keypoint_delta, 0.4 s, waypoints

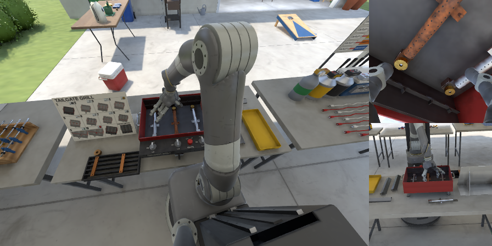R -107 639 563, -16 98 11, -72 -3 -69, 116, tips 0 -72 176, 30 125 157, 0 67 178, -30 125 157. Base. Head -15 55. Camera 774, 0 82 57, 100 0 0

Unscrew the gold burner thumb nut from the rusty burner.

R518508502485493495499495559t500510499i500499501m500482500r500500500 B500500500 E499500
